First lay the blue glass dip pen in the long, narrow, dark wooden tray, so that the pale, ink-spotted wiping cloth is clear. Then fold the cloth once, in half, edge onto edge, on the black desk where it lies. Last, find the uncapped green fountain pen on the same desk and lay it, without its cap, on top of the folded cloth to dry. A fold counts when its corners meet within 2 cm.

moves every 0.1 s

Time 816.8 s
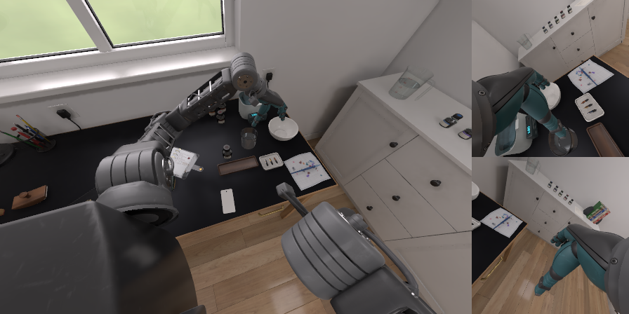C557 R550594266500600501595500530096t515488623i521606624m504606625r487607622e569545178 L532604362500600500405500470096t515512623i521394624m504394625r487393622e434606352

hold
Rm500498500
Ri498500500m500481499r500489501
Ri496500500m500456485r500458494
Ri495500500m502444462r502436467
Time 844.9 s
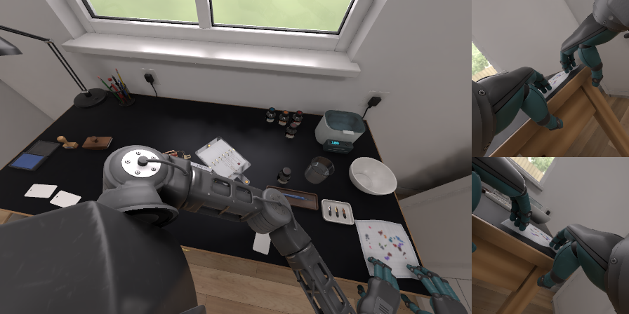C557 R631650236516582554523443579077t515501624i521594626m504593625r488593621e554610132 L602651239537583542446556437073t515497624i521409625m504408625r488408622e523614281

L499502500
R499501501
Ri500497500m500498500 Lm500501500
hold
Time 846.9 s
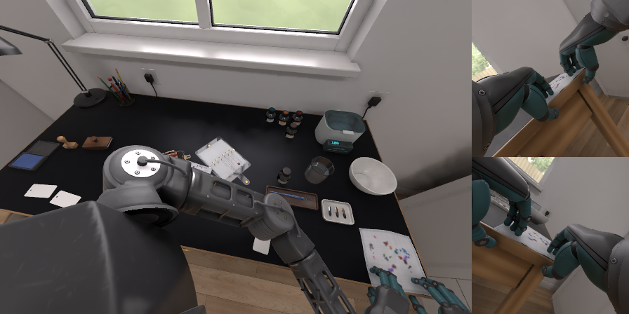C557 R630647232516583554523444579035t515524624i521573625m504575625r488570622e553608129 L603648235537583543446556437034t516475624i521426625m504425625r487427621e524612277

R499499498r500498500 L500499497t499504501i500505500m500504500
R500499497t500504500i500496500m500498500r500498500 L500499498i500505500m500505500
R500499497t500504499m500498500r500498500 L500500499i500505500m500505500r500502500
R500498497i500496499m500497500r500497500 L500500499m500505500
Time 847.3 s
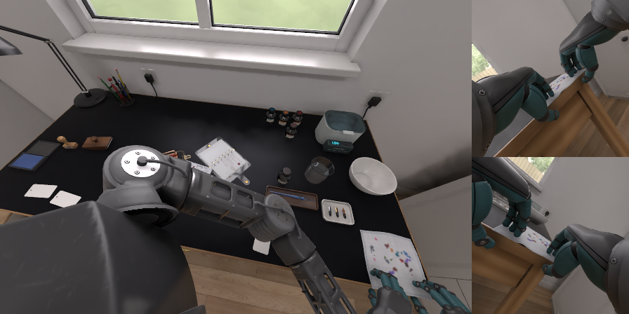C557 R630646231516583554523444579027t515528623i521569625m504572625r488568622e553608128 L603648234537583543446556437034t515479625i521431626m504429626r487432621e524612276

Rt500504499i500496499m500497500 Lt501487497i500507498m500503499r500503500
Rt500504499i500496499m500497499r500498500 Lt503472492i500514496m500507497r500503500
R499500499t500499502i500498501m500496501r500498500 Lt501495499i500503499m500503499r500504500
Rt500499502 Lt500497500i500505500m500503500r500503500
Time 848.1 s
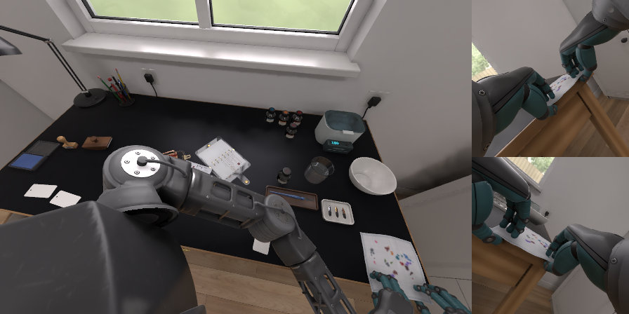C557 R630646230516583554523444579010t515537622i521561624m504564624r488561622e552607127 L603647234537583542446556438016t516467623i521437625m504435625r487439621e524612275

R499501501t503522492i499487496m500493498 Lt500499500m500502500
Rt502511496i500493498m500498500 Lt500497500i500504499m500502500r500501500
Rt501502500i500498500m500502501r500498500 L500501503t500496500i500505499m500503500
Rt500495503i500502502m500503502r500498500 Lt500495499i499506498m500503499r500501500
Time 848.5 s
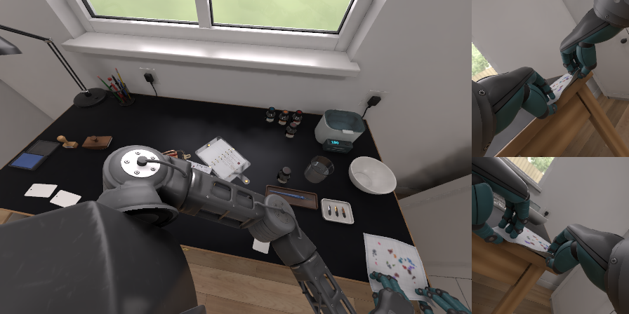C557 R631645229516583554523444579000t516544620i521557623m504560623r488559622e552607127 L603647234537583542446556438012t516464623i521439625m504437625r487440621e524612276

Rt499488504i500506502m500504502r500498500 Li499505499m500503499r500502500
Ri500504502r500498500 Lt500501500i500503500m500502500
Rt500493503m500501501 Li500502500
Rt500499501 Lt499503501i500501500r500501500
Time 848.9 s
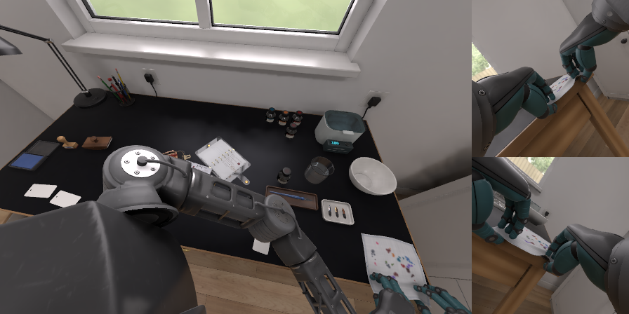C557 R630645230516583554523444579015t514532624i521562626m504563625r488557622e552607127 L603646233538582542446557438010t516465623i521441625m504438625r487442621e524612275

R499502501 Lt499503501r500501500
Rt501503499i500498499m500498500r500499500 Lt499502501
R499501499t501508497i500495498m500496499 L500502500t500497500i500503500m500502500r500501500
R498500495t501508498 L500501497t500494499i500504499
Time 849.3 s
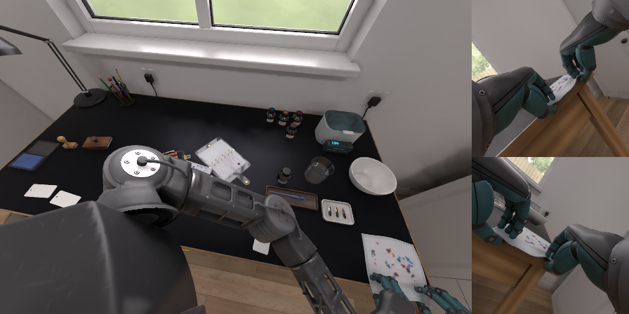C557 R630645229516583554523444579010t515536623i521559624m504562625r488557622e552607127 L603646233537582542446557438011t516466623i521441625m504438625r487443621e524612275

R498500494 L500500496t500493498i500505499m500503500r500501500
R499499496i500498500 L501499496t500497499i500504499r500502500
R499499497t500502499 L501499497t500498499i500504499m500503499
R500498497t500503499i500498500r500499500 L501499497t500498499i500503499
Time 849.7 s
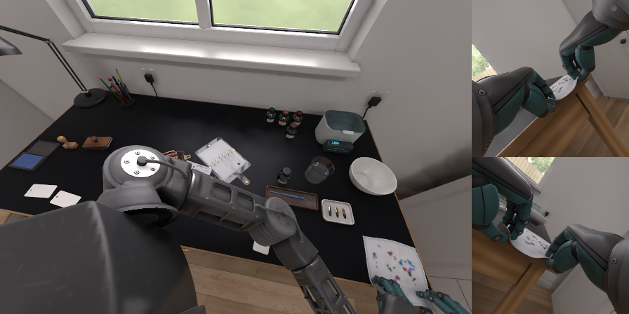C557 R630645228516583554523444580002t516541622i521557624m504560624r488556622e552607126 L604646232537583542446556438003t516461622i521444624m504442624r487445621e524611273

R500498497t500504499i500497500m500498500 Lt500496499i500503499m500502499r500501500
Rt500504499i500497499 Lt500496499i500503499
Rt501505499i500496499m500498500r500499500 Lt500495499i500503499
Rt501507498i500495498m500497499r500498500 Lt501494499i500504499m500502500r500501500
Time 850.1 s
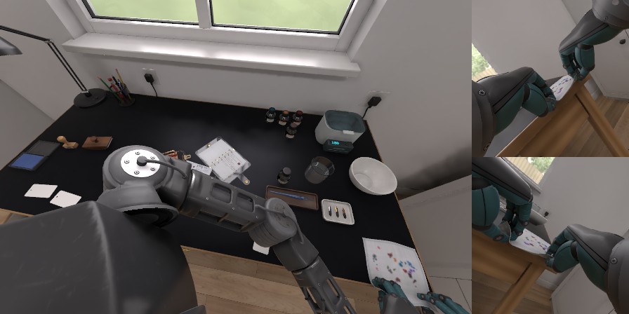C557 R630644227516583554523444580000t516544622i521556624m504558624r488555622e551607125 L604646231537583542446556438000t516459622i521445624m504443624r487446622e524611273

Rt501507497 Lt501493498i499505499
Rt501509497i499493498m500497499 Lt501492497i499507498m500503500r500501500
Rt501509496i499492497r500499500 Lt501491497i499508498r500502500
Rt501510496 Li500508497m501503499
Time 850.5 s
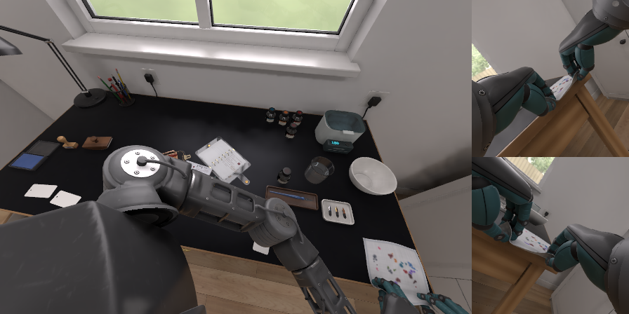C557 R630644227516583554523444579000t515545622i521556625m504555623r488553622e551607125 L604646231537583542446556438000t515458622i521445625m504445624r487447622e524611273

Rt502512495i500490496m500498499r500499500 Lr500502500
Lt501490496i500509497m500503499
Rt502514494i499489496m500498499 Lt501487495i499511496m500504499r500501500
Rt502515494 Lt502484493i499513495m500505498
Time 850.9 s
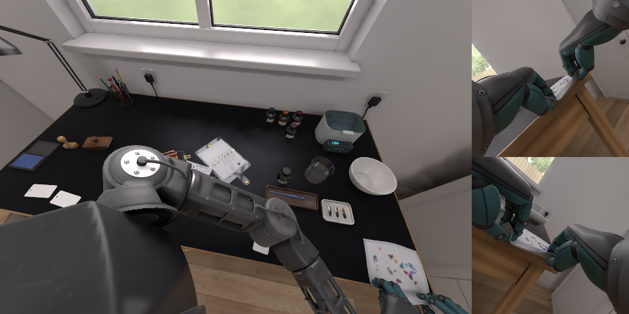C557 R630644227516583554523444579000t516545622i521556625m504554623r488553622e551607125 L604645231537583542446556438000t515457622i521445625m504446624r487449622e524611273

Rt502516493i499488496m500498500 Lt502483492i498514494r500501500
Rt502517492i499487495m501497499 Lt503482492m500505498
Rt503518491i499485494m501496499r500499500 Li498515494
Rt502519491 Lt504481491i500516493m500506498r500501500
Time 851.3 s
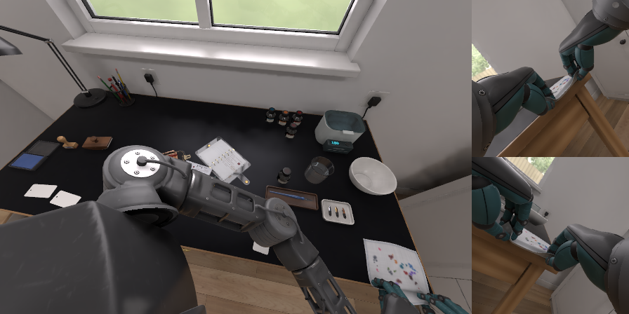C557 R630644227516583554523444579000t515545622i521556625m505553623r488552622e551607125 L604645231537583542446556438000t514456622i520445625m504446624r487450622e524611273

Rt503520490i499484493m500496498 Lt504480490i500517493
Rt503522489m500495498r500499500 Lt504479489i499518492m501507497
Ri499483493 Lt504478489m501507497r500501500
Rt504523488i499482493 Lt505477489i500519492
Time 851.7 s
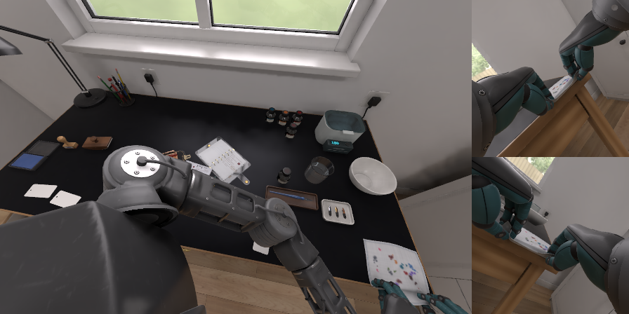C557 R630644227516583554523444579000t515546622i520556625m504553624r488551622e551607125 L604645231537583542446556438000t511455621i516445625m503446625r487450622e524611273

Rt504524487i500481492m500494497 Lt506482491i503517493m501507497
Rt504526486i501481491
Rt505527485i500480491m501493497r500499500 Lt507480491i503518493r500501500
Rt503527484 L499501501t506479490m501508496
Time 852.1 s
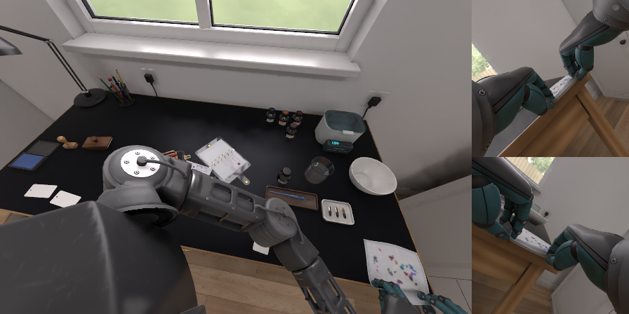C557 R630644227516583554523444579000t516546622i522556625m504552623r488551622e551607125 L604645231537583542446556438000t512455622i518445625m504446625r487451622e524611273

R500496504497500500500t504527484i500479490 L500497504496500501500t506478489i500519492
R501491507493500501500 L501493508493500503500t506477488i502520491m501508496
R502486511490500501500 L503487513489501504500t506477489i500518492e506495523
R503484514488500502500 L504483515486501504500t504481491i495514494e508490530
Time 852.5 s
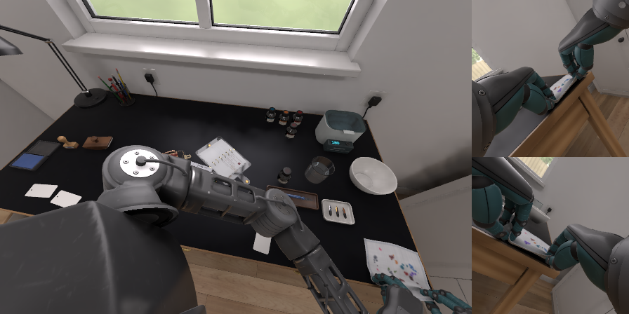C557 R631640230515588545524453585000t516547622i519556625m505551623r488550622e555601126 L605642235534589532443546432000t512454621i519447625m504448624r487452622e526610279

R503484515487500502500 L504483516485501503500t505484493i499514494m500505497e507489532
R502486516486500501500i500478490 L503487516485502503500t506481491i501517493m500507497e504490533
R502489516486500501500 L502490517484502503500t505486495i501513495m500505498r500501500e502491534
R503491517486501501500m500494497 L502491518484502502500t504490497i501511496m500504499e500493534
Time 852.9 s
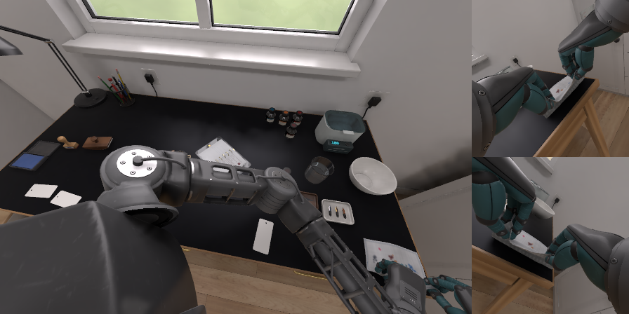C557 R632636236512596526525472593000t517547622i522556626m505552623r488550622e563590133 L606637241530595510440527425000t512455622i519446626m504447625r487452622e527606293

R503493517486501501500 L503494518485502502500e496498532
R503495517486501500500 L503496517485503502500t504489496i500512496m501505498r500501500
R502498516486501500500 L502498516484503502500
R502499515486501501500 L502500516485504502500
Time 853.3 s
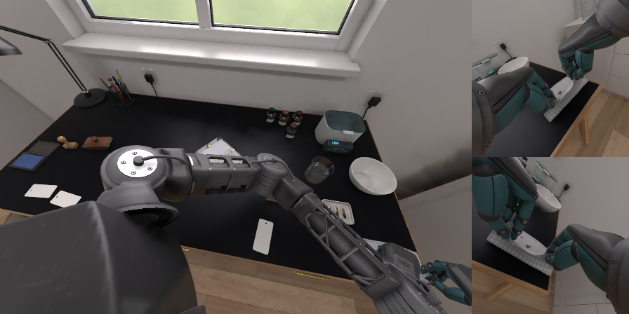C557 R633634242512599506527491596000t517548621i523557626m504551623r488550622e568583143 L607635247527595487436508424000t514455623i521447626m504447626r487453622e524607306

R502500514487501501500 L502502515486504501500m500505497
R502501513489501500500 L502503513488503501500t503488495i499512495
R501502510491501500500 L502503510490503501500
R501501507494501500500 L501502507493502501500
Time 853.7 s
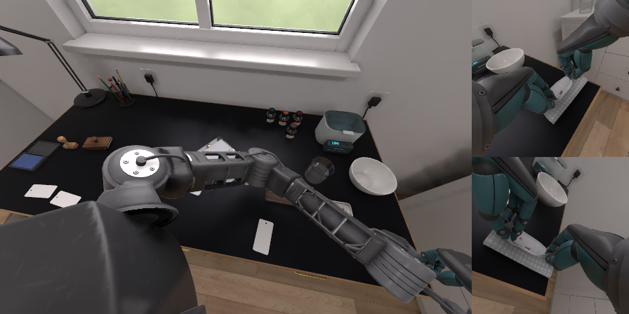C557 R633634247510599491528506596000t517548621i523557626m504550623r488550622e571579154 L607636251525592470432494427000t514456623i522447626m504448625r487453622e519611314

R501501503497500500500 L501500504496501500500
R501500501499500500500
Re501497502
hold
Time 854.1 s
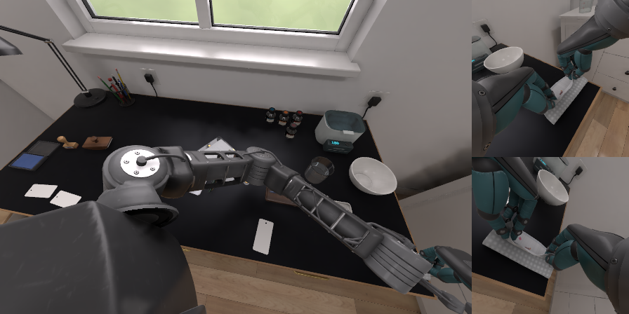C557 R634634247510599489529508596000t517548621i523557626m504550623r488550622e572578157 L608636252525591468432493427000t514456623i522447626m504448625r487453622e518611315

hold
hold
hold
hold
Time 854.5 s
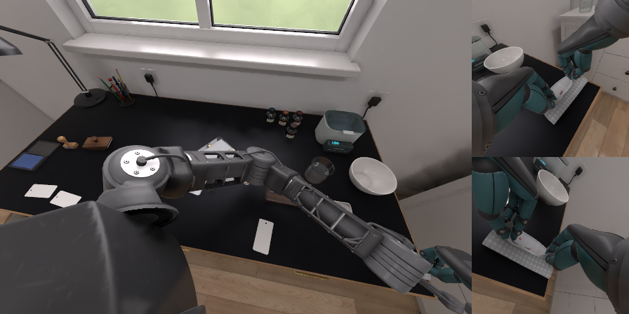C557 R634634247510599489529508596000t517548621i523557626m504550623r488550622e572578157 L608636252525591468432493427000t514456623i522447626m504448625r487453622e518611315

hold
hold
hold
hold
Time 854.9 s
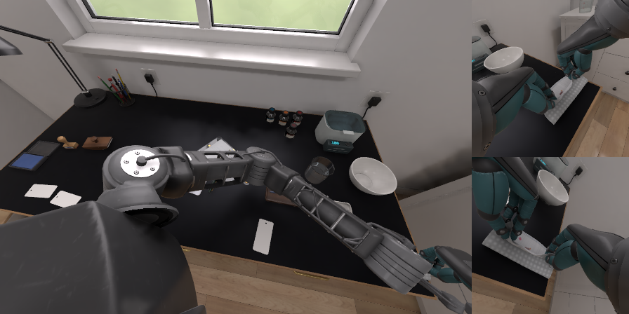C557 R634634247510599489529508596000t517548621i523557626m504550623r488550622e572578157 L608636252525591468432493427000t514456623i522447626m504448625r487453622e518611315

hold
hold
hold
hold
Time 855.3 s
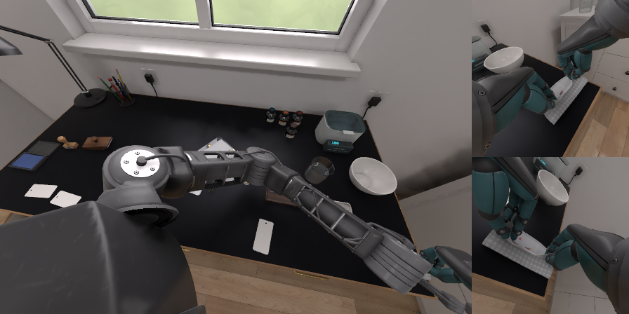C557 R634634247510599489529508596000t517548621i523557626m504550623r488550622e572578157 L608636252525591468432493427000t514456623i522447626m504448625r487453622e518611315

hold
hold
hold
hold
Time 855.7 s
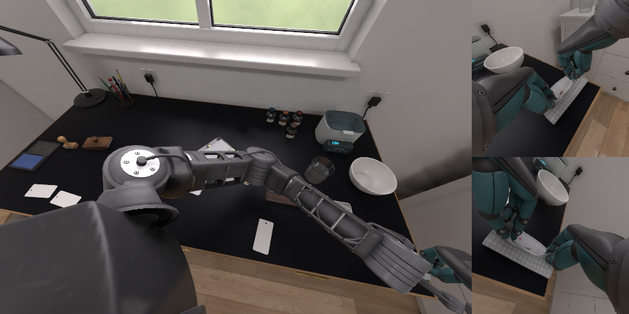C557 R634634247510599489529508596000t517548621i523557626m504550623r488550622e572578157 L608636252525591468432493427000t514456623i522447626m504448625r487453622e518611315

hold
hold
hold
hold
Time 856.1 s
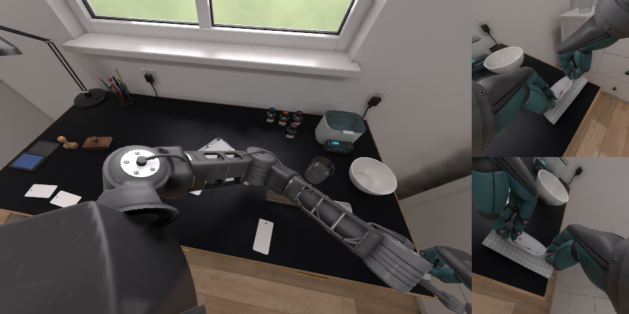C557 R634634247510599489529508596000t517548621i523557626m504550623r488550622e572578157 L608636252525591468432493427000t514456623i522447626m504448625r487453622e518611315

hold
hold
hold
hold
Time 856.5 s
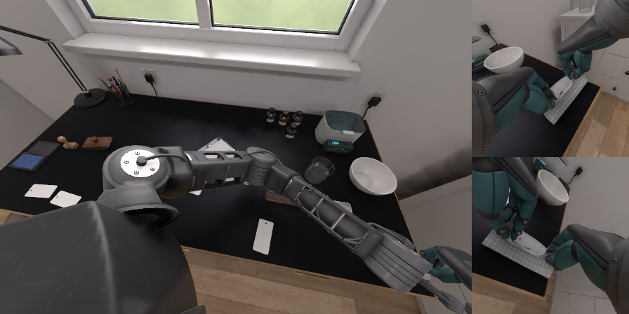C557 R634634247510599489529508596000t517548621i523557626m504550623r488550622e572578157 L608636252525591468432493427000t514456623i522447626m504448625r487453622e518611315

hold
hold
hold
hold
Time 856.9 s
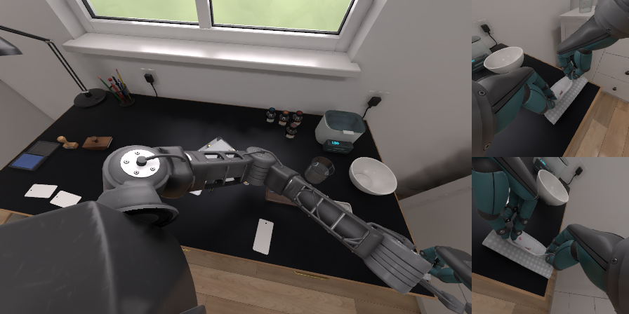C557 R634634247510599489529508596000t517548621i523557626m504550623r488550622e572578157 L608636252525591468432493427000t514456623i522447626m504448625r487453622e518611315

hold
hold
hold
hold
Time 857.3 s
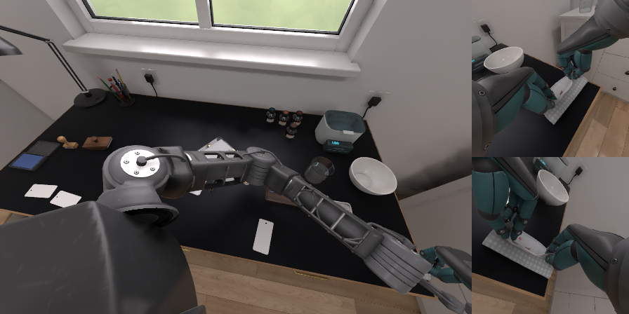C557 R634634247510599489529508596000t517548621i523557626m504550623r488550622e572578157 L608636252525591468432493427000t514456623i522447626m504448625r487453622e518611315

hold
hold
hold
hold
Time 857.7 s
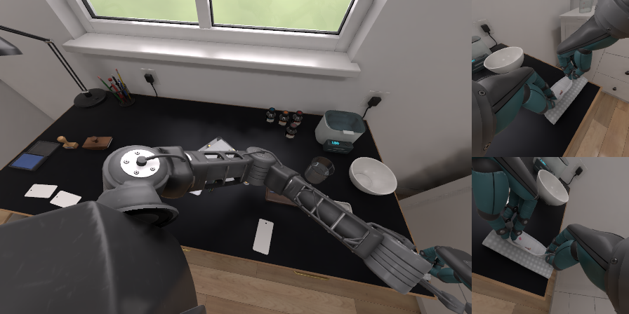C557 R634634247510599489529508596000t517548621i523557626m504550623r488550622e572578157 L608636252525591468432493427000t514456623i522447626m504448625r487453622e518611315

hold
hold
hold
hold
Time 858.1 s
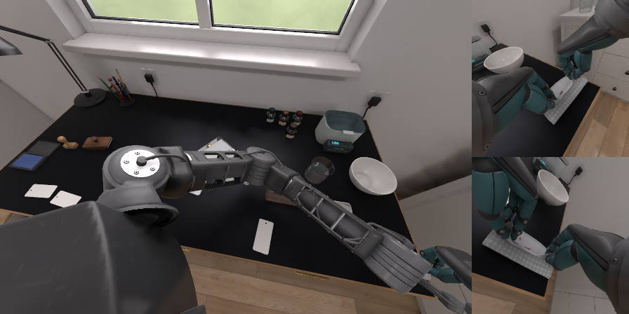C557 R634634247510599489529508596000t517548621i523557626m504550623r488550622e572578157 L608636252525591468432493427000t514456623i522447626m504448625r487453622e518611315

hold
hold
hold
hold
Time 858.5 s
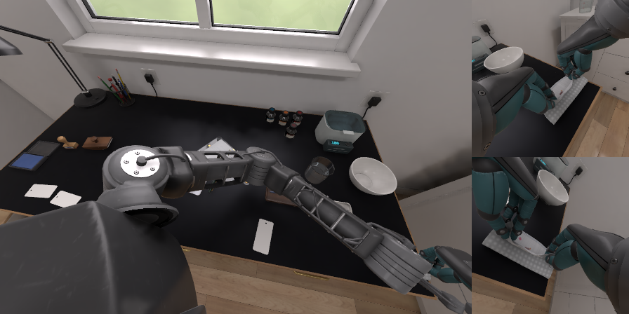C557 R634634247510599489529508596000t517548621i523557626m504550623r488550622e572578157 L608636252525591468432493427000t514456623i522447626m504448625r487453622e518611315

hold
hold
hold
hold
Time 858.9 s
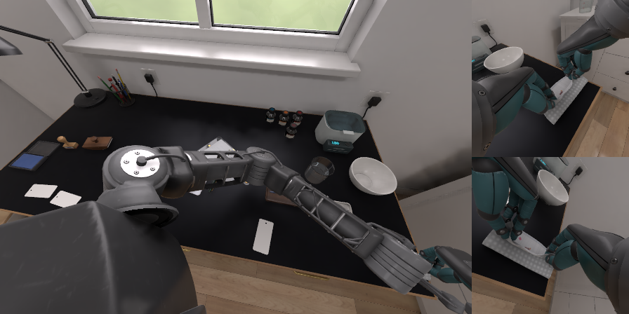C557 R634634247510599489529508596000t517548621i523557626m504550623r488550622e572578157 L608636252525591468432493427000t514456623i522447626m504448625r487453622e518611315

hold
hold
hold
hold
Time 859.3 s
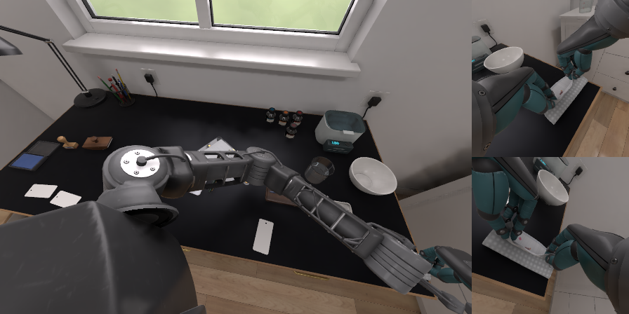C557 R634634247510599489529508596000t517548621i523557626m504550623r488550622e572578157 L608636252525591468432493427000t514456623i522447626m504448625r487453622e518611315

hold
hold
hold
hold
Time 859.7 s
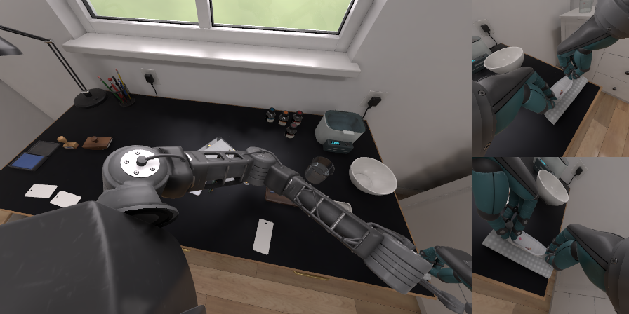C557 R634634247510599489529508596000t517548621i523557626m504550623r488550622e572578157 L608636252525591468432493427000t514456623i522447626m504448625r487453622e518611315

hold
hold
hold
hold
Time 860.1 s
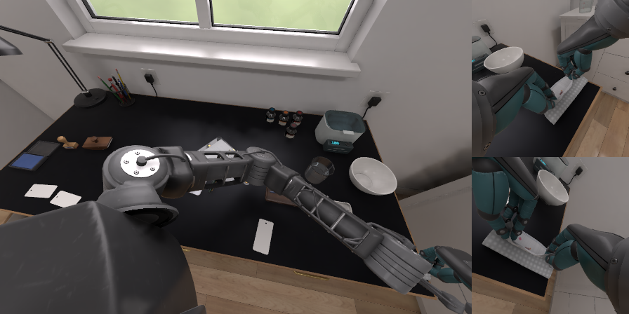C557 R634634247510599489529508596000t517548621i523557626m504550623r488550622e572578157 L608636252525591468432493427000t514456623i522447626m504448625r487453622e518611315

hold
hold
hold
hold
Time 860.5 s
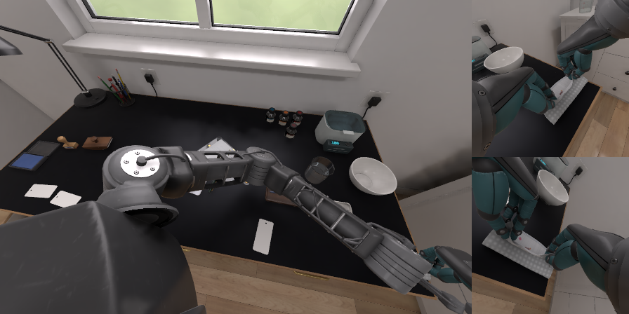C557 R634634247510599489529508596000t517548621i523557626m504550623r488550622e572578157 L608636252525591468432493427000t514456623i522447626m504448625r487453622e518611315

hold
hold
hold
hold
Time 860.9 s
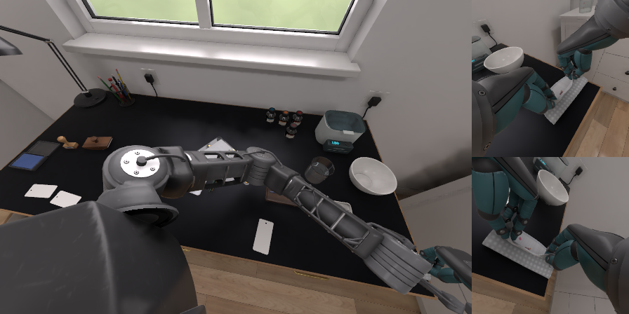C557 R634634247510599489529508596000t517548621i523557626m504550623r488550622e572578157 L608636252525591468432493427000t514456623i522447626m504448625r487453622e518611315

hold
R502503504495500501500 L503502503497502503500
R503505507491501502500 L505504507493504505500
R505508510490501502500 L507506511492504505500
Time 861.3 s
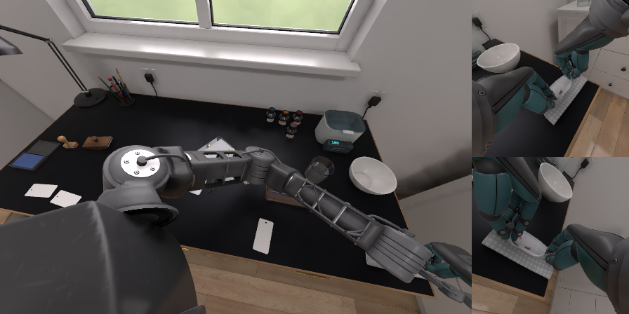C557 R634636249508598481529516594000t517548621i523557626m504550623r488550622e572577162 L609637253519590461430485430000t514456623i522447626m504448625r487453622e518611316

R505510510492501501500 L508508511494503504500
R503511506 L506508507496502502500
R502509502498500500500 L503507504
R501505500 L501504501
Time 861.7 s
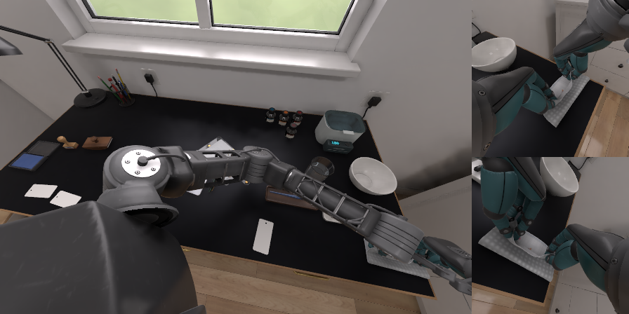C557 R636640251507597475529522593000t517548621i523557626m504550623r488550622e572578170 L611640256516589457429480433000t514456623i522447626m504448625r487453622e517612318

R500502501
hold
hold
hold
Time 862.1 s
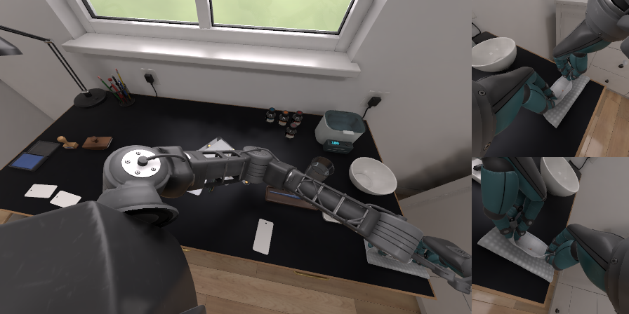C557 R636640251507597475529522593000t517548621i523557626m504550623r488550622e572579171 L611640256516589457429480433000t514456623i522447626m504448625r487453622e516613318

Rt502524486i497478490m500496498 Lt503489496i498511496r500499500
Rt501512493i497488494m500502499r499506501 Lt502497498i499503498m500498499r499493501
Rt499490502i499503499m500513502r500511500 Lt501512501i499488500m500488500r499484501
Rt499475503i500513499m500516502r500522501 Lt501521502i499483501m500486500r500480501
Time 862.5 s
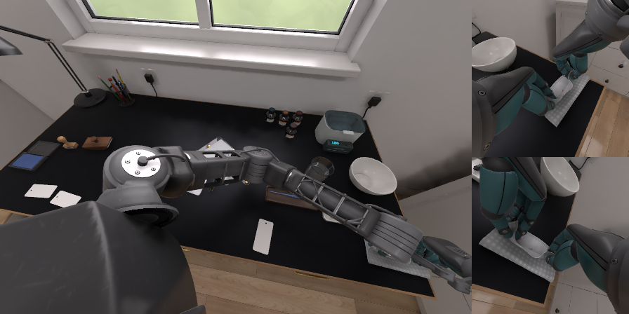C557 R636640251507597475529522593000t516546621i521559625m504557623r487558622e572579171 L611640256516589457429480433003t515460623i521442626m504441625r486443623e516613318

Rt499472504i500514500m500517503r500517500 Lt501523502i499482499m500486500r500480500
Rt499479502m500512501r500509499 Lt500514501i500490499m500490500r501489499
Rt500492501i500504501m500506501r500503499 Lt500505500
Rt500499500m500502500
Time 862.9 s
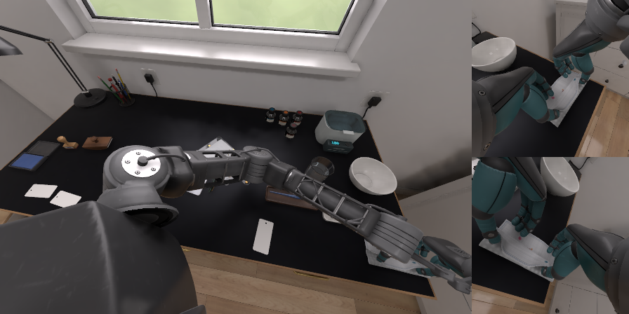C557 R636640251507597475529522593035t515521624i521572626m504572625r487571621e572579171 L611640256516589457429480433034t515478624i521428625m504429625r487429622e516613318

Ri500499500
hold
R500500501 L500500501
R501499502 L501499503
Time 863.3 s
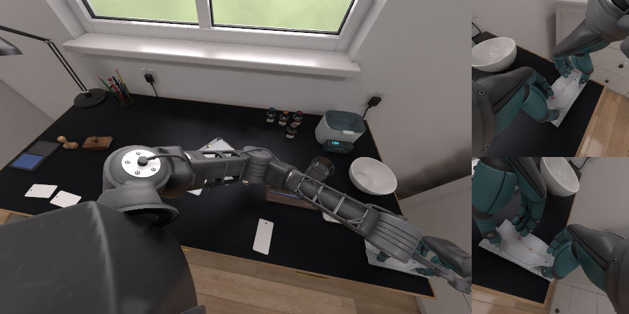C557 R636640251507597475529522593034t515522624i521571626m504571625r487572621e572579171 L611640256516589457429480433034t515478624i521428625m504428625r487428622e516613318

R501498504 L501498504
R501496505 L501496504
R500495505 L501495504e501495505
R501493504 L501493504
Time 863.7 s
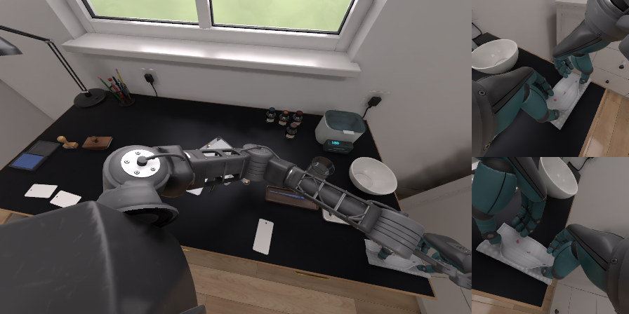C557 R636639253507597475529522593034t515522624i521571626m504571625r487572621e572578173 L612638258516589457429480433034t515478624i521428625m504428625r487428622e517611319

R501489503 L500489504
R501480501 L500480502
R501472496502500500500e501486491 L498471499502500500500
R503467483507500500500e501486470 L494466494508498499500
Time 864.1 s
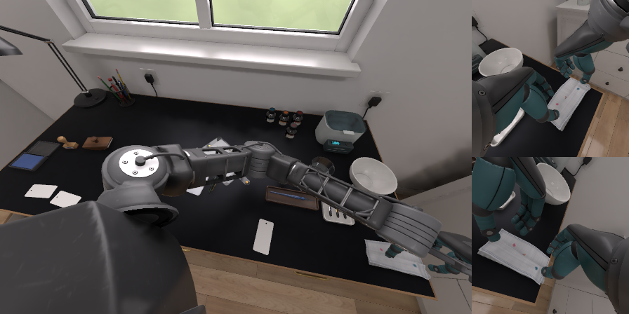C557 R636629252507597477529520594034t515522624i521571626m504571625r487572621e573575172 L611629259517590459429482432034t515478624i521428625m504428625r487428622e518608320

R504467470512499499500 L490466490513496497500
R503470463515499499500 L489469487515495497500
R503473464515499499500 L488472487515495497500e515476487
R503478470512499499500 L490477490513496498500e513473491
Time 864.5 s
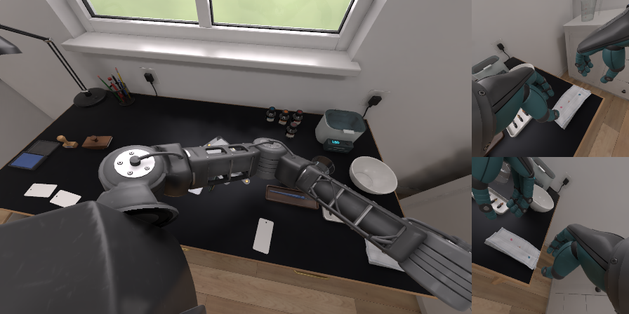C557 R638616239510599498528499596034t515522624i521571626m504571625r487572621e571573151 L606616255523595480434501425034t515478624i521428625m504428625r487428622e524600316

R503482478510499500500 L492482494510497498500e511473495
R502488484507499500500 L495487496508497499500e508478497
R501491489505500500500 L496491496505498499500e506484496
R500495494
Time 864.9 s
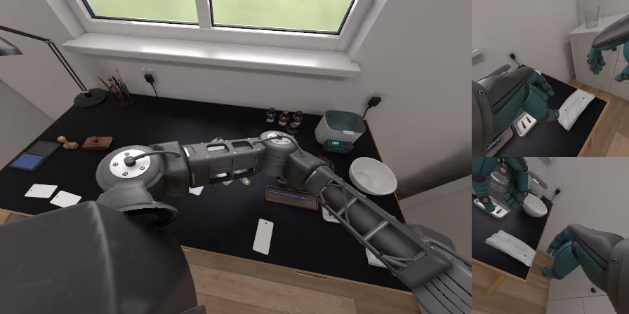C557 R639611232511599507527490596034t515522624i521571626m504571625r487572621e568574141 L604611253526596490436510423034t515478624i521428625m504428625r487428622e528591313

L499499500
L500500501
hold
R500502501499500500500 L501502499
